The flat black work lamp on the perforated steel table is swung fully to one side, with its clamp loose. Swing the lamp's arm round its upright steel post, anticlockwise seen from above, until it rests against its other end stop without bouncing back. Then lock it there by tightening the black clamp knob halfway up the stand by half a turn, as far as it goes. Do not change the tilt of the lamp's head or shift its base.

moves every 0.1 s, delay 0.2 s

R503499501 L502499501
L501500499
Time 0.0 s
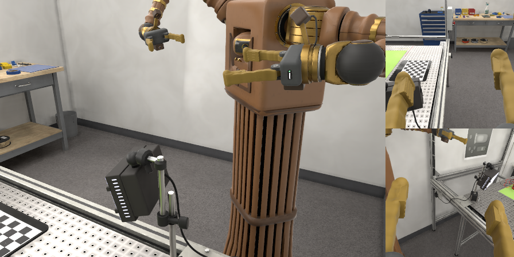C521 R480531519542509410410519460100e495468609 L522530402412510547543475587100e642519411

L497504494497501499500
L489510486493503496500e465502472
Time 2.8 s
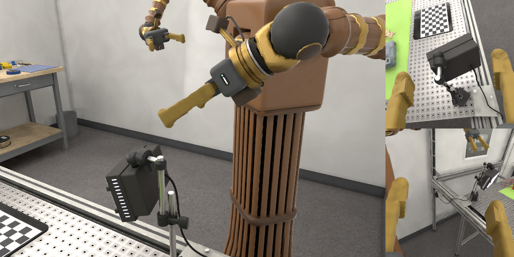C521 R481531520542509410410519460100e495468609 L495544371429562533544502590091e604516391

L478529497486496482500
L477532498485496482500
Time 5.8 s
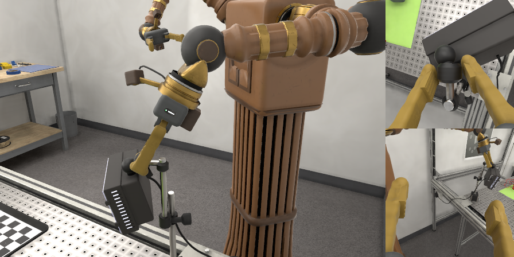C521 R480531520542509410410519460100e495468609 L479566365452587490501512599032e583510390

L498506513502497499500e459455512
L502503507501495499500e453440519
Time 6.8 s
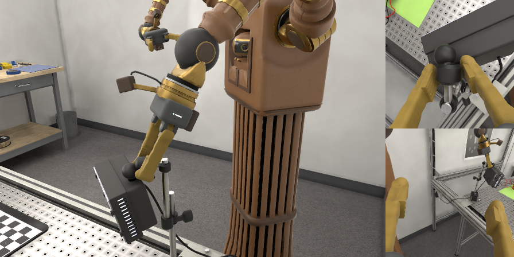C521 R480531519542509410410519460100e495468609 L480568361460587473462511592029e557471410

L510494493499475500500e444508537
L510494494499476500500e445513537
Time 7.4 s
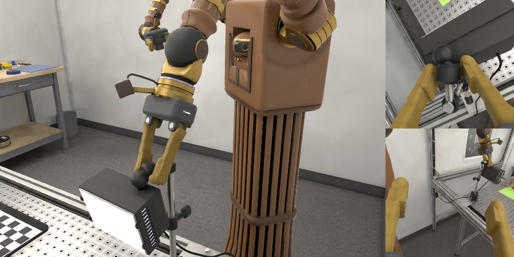C521 R480531519542509410410519460100e495468609 L484567356475588459428512568029e537469428

L508494499499486500500e462529526
L507494499499488500500e466530522
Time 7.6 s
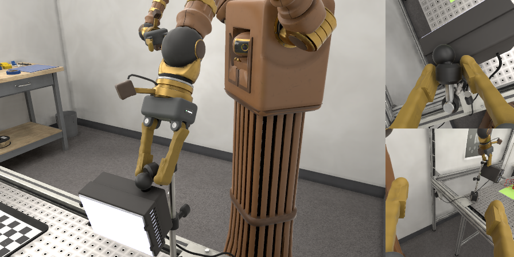C521 R480531519542509410410519460100e495468609 L485567356479587456421512560029e532470432

L506494500499491501500e472528516
Le479524510
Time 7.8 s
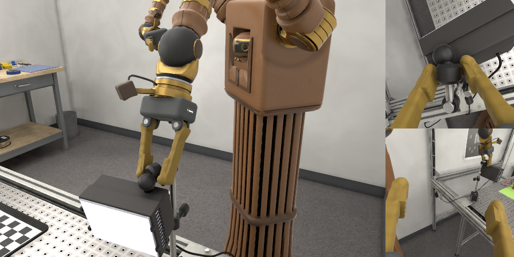C521 R480531519542509410410519460100e495468609 L485567355483587455417512555030e528472436

hold
hold
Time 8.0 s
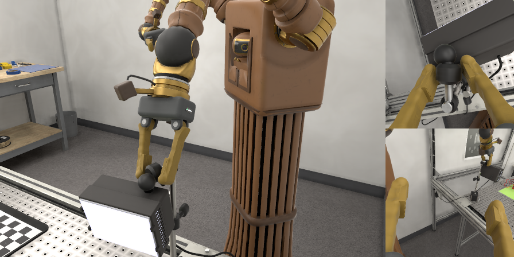C521 R480531519542509410410519460100e495468609 L485567355484587454415512552030e526474438

L506494500499499500500
hold
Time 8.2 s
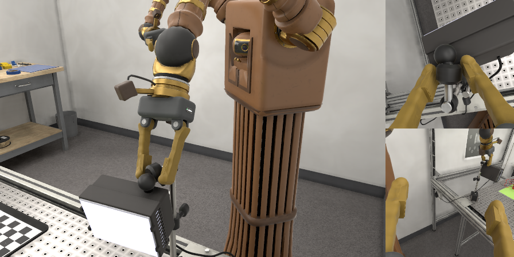C521 R480531519542509410410519460100e495468609 L486567355484587454415511551030e526474438

L506494500499499500522
hold
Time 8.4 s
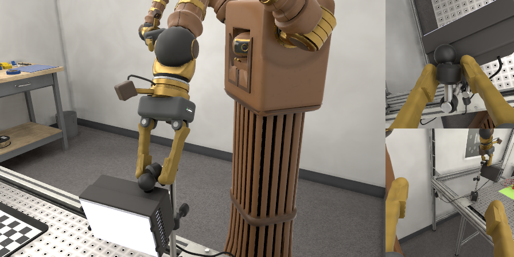C521 R480531519542509410410519460100e495468609 L486567355484587454415511551030e526474438

L506493501
L505493505498500501500
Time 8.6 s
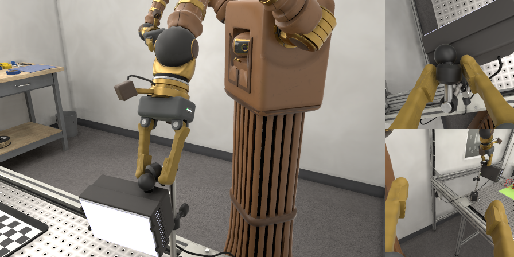C521 R480531519542509410410519460100e495468609 L486566355484587453415512551040e526474439

L505490508496500502500e488509512
L509488515493500505500e491500519
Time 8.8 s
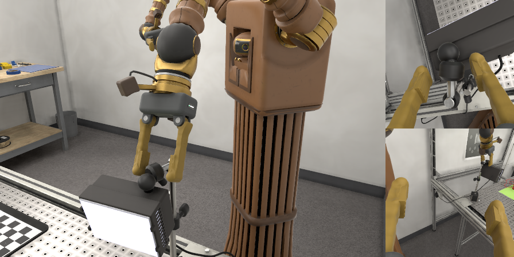C521 R481531520542509410410519460100e495468609 L486565356484587453415512551052e526473439

L515487523489499508500e498490520
L523494529486499511500e512482505
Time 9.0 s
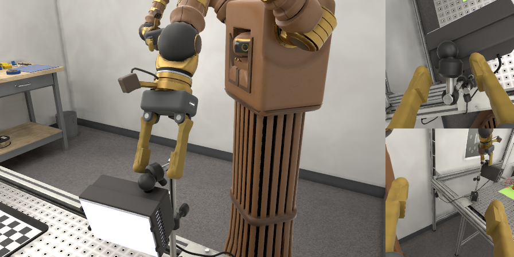C521 R480531519542509410410519460100e495468609 L487564358482585450414512550052e527470442

L526503532484498512500e528481479
L525513532483499512500e533495456
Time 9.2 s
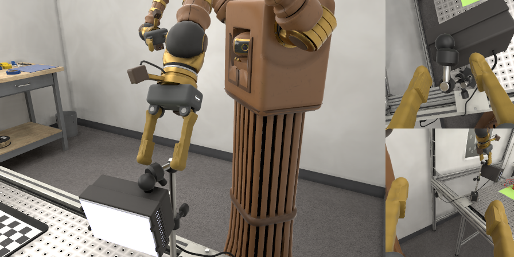C521 R480531520542509410410519460100e495468609 L489562362478580444414511549052e531464443

L523520531482499512500e525514447
L521525528481499512500e509534448
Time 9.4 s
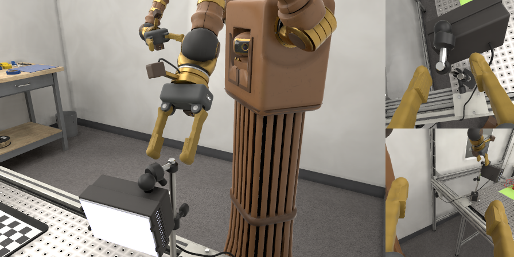C521 R480531520542509410410519460100e495468609 L492564368472572437413508548052e540460435

L517528526481500513500e494551452
L514532521481500513500e484564456
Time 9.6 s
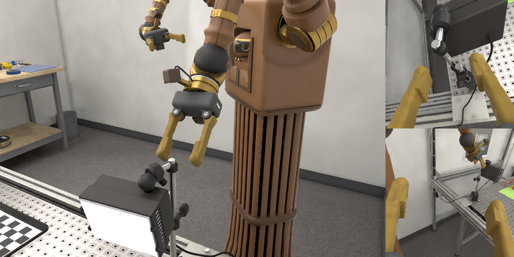C521 R481531519542509410410519460100e495468609 L496568373468563430412507547052e545463426

L513536515481500514500e478577461
L511541509481499514500e476587467
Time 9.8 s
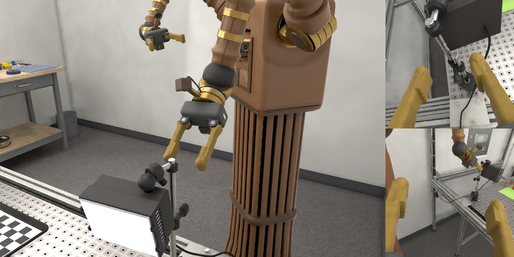C521 R480531520542509410410519460100e495468609 L498573377463553423412506546052e545471418

L508543504482499513500e478592475
L506539500484500512500e484585483
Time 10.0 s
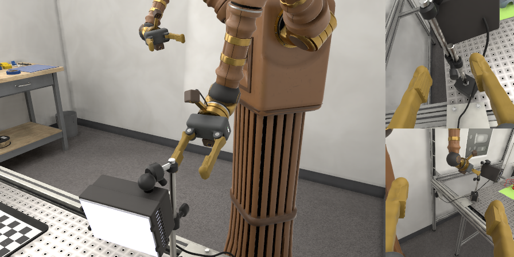C521 R480531520542509410410519460100e495468609 L499580379460542418411503545052e542484411

L504532498487500509500e490570490
L504520498491500506500
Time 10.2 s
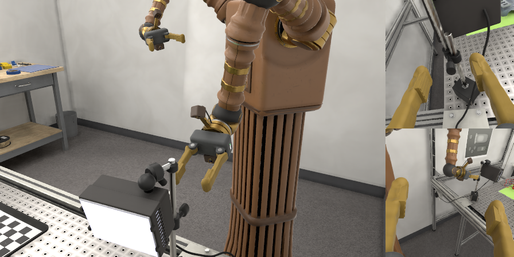C521 R480531520542509410410519460100e495468609 L499587380458531415410502544052e540498407

L503510499
hold
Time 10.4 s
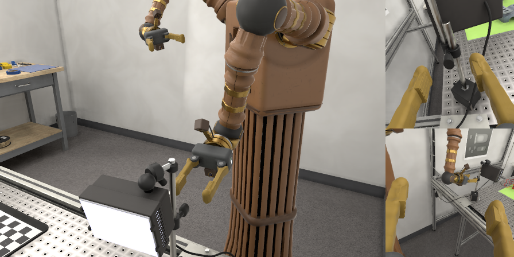C521 R480531520542509410410519460100e495468609 L500591379457524413410500544052e540507405

hold
hold
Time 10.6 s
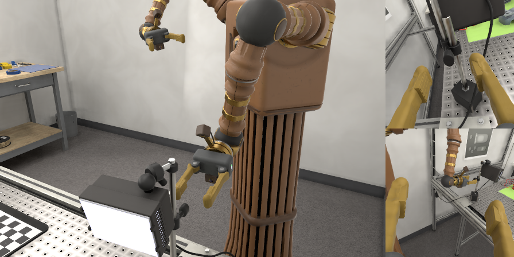C521 R480531520542509410410519460100e495468609 L500592379457522412410500544052e540508405

hold
hold
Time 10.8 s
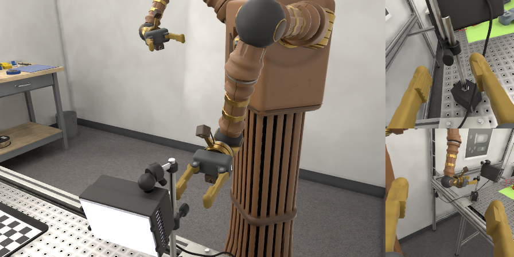C521 R480531520542509410410519460100e495468609 L500592379457522412410500544052e539509405

hold
L502499499
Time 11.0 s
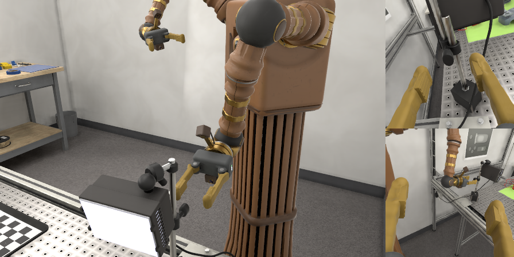C521 R480531520542509410410519460100e495468609 L500592379457522413410500544052e539509405

hold
hold
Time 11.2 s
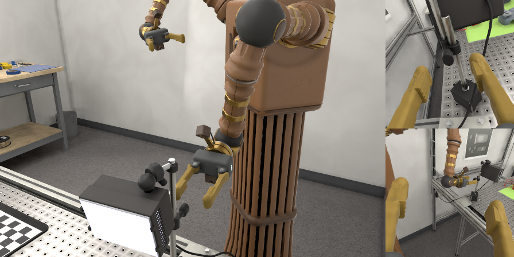C521 R480531520542509410410519460100e495468609 L500592379457522413410500544052e539509405

hold
hold
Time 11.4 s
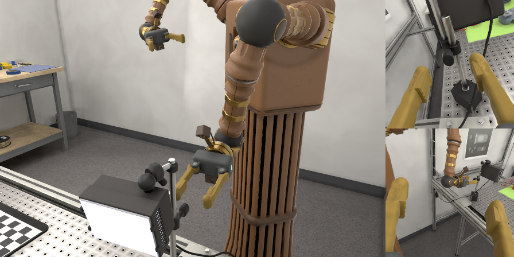C521 R480531520542509410410519460100e495468609 L500592379457522413410500544052e540508405

L497501493495500503488e497516501
L493503485491500505500e497528500
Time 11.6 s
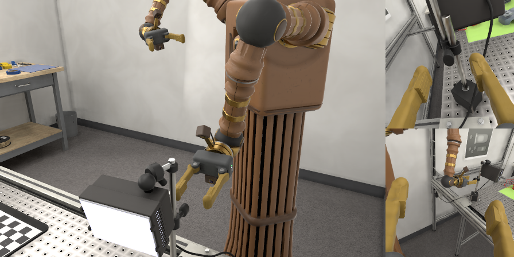C521 R480531520542509410410519460100e495468609 L500592379457522413410500544052e540508405

Re489509489 L492504480488500506500e499534500
L493502480487500506500e500533500
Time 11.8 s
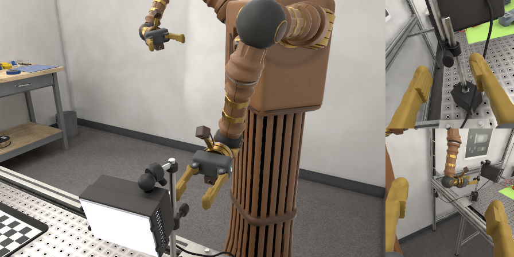C521 R480531520542509410410519460100e495468609 L498593377456517412410500544040e540512405

L495501484489501505500e500530501
L496499489491501505500e498525503
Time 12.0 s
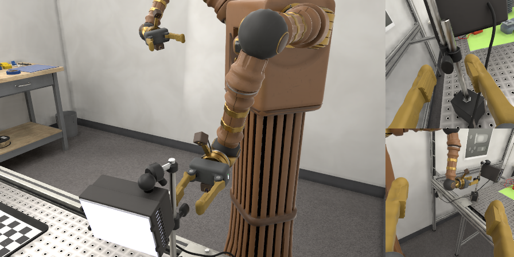C521 R480531519542509410410519460100e495468609 L497593373456509411410500544040e541517404

L499498493
hold
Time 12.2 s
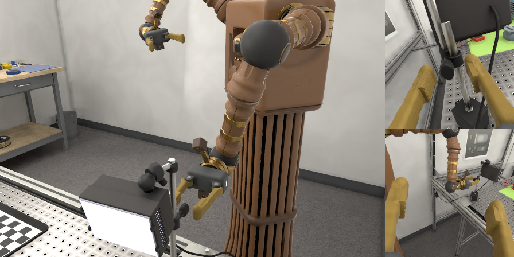C521 R480531520542509410410519460100e495468609 L496594371456503410410500544040e542520403

hold
hold
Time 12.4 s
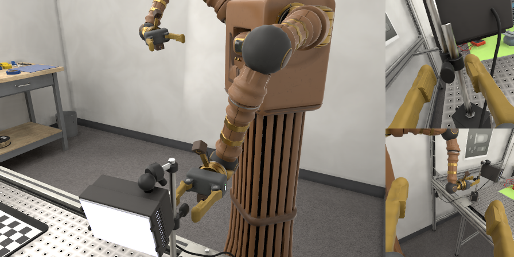C521 R480531520542509410410519460100e495468609 L495593370455501411411500545040e543521403

hold
L502499500500500500460
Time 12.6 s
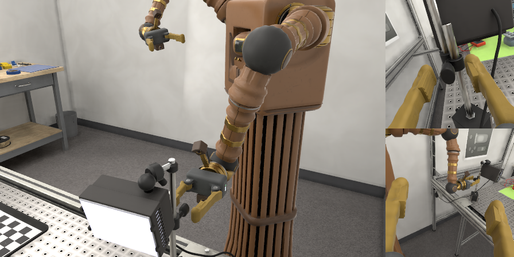C521 R480531520542509410410519460100e495468609 L495593370455500411411500545040e543521403

hold
hold
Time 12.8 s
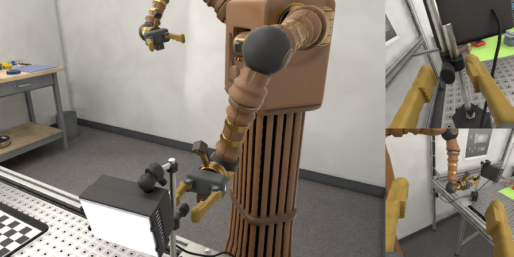C521 R480531520542509410410519460100e495468609 L495593370455500411411500545035e543521403

hold
L500499502
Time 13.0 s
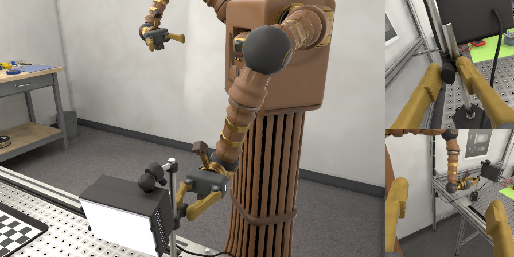C521 R480531519542509410410519460100e495468609 L496593370455501410410500545015e543521403

hold
L500499502495500492500
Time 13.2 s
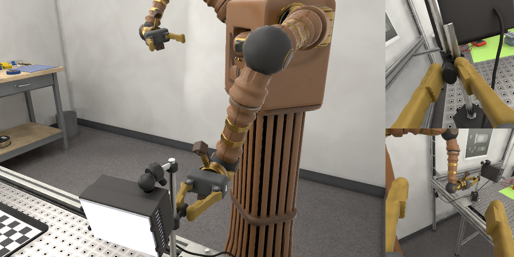C521 R481531519542509410410519460100e495468609 L496593370456501410410500544015e543521403

L500498502488500478500
L500498502480500461500
